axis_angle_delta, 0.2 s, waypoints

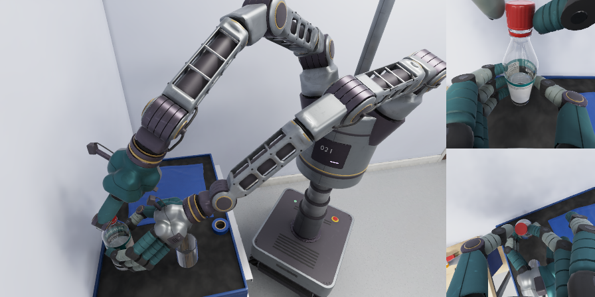R 1007 -414 250, 33 -41 -85, -90 -42 -14, 36, tips 0 -33 231, 37 124 233, 0 31 233, -37 124 232. L 1001 -413 102, 64 -64 -43, -70 -71 0, 66, tips 0 47 231, 37 -44 234, 0 -47 234, -37 -44 234. Camera 1224 85 834, -67 -42 -61, -55 84 2

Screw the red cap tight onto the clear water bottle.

right position: -0.1 -0.1 0.1; rotation: 0.06 0.04 1.00 8.5; gripper: 3.5; thumb: 0.0 0.0 0.0; index: 0.0 0.0 0.0; middle: 0.0 -0.2 0.0; ring: 0.0 0.0 0.0
left position: 0.0 0.0 -0.1; rotation: -0.65 0.41 0.64 0.1; gripper: 5.1; thumb: 0.0 -1.9 -0.5; index: 0.0 0.9 -0.2; middle: 0.0 1.3 -0.3; ring: 0.0 0.9 -0.2
